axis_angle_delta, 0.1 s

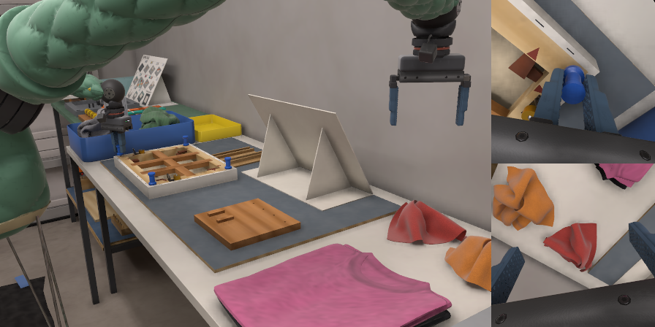R 734 -624 322, 0 0 -100, -63 78 0, 110. L 602 487 78, 0 -1 -100, -33 94 -1, 21. Base. Camera -107 -1094 530, 60 74 -30, 76 -64 -4

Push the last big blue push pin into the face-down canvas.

right position: 0.0 0.0 0.0
left position: 0.0 0.1 -0.4; rotation: 1.00 0.06 0.08 0.2; gripper: 0.0
base: 0.0 0.0 0.0
